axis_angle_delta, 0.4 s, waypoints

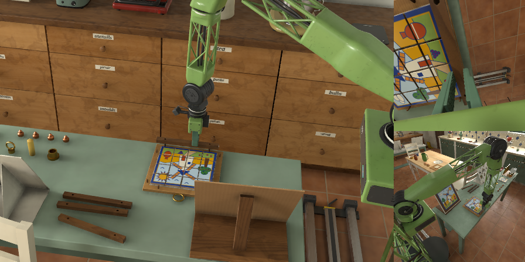R 732 -220 41, 0 0 -100, 11 -99 0, 18. Base. Camera 410 1330 1262, 16 -79 -59, -97 -24 5

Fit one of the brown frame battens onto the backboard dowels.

position: 0.0 0.1 -0.2; rotation: 0.14 -0.98 -0.14 0.1; gripper: 0.9
base: 0.0 0.0 0.0
